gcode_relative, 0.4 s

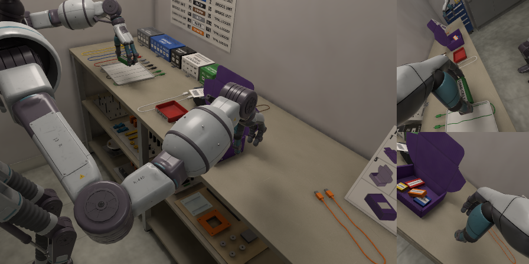R 635 -550 1031, 0 0 -100, 98 21 0, 60, tips 22 18 153, 29 98 155, 6 98 155. L 622 338 1003, 0 1 -100, -17 99 1, 81, tips 22 -4 154, 30 -105 155, 6 -106 154. Base. Camera -47 -1167 1697, 50 65 -57, 81 -58 6

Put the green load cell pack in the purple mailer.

T2 G91 G1 X8.0 Y-98.7 Z0.4 A-0.1 B-0.3 C-0.7 S66.4
